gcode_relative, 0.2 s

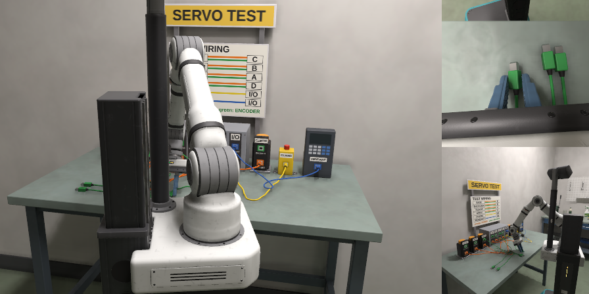R -56 419 24, -7 -43 -90, -98 18 0, 20. Base. Camera -16 -860 557, 11 96 -27, 99 -10 2

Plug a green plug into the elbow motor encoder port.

G91 G1 X0.9 Y0.3 Z23.2 A0.0 B0.0 C0.0 S0.0
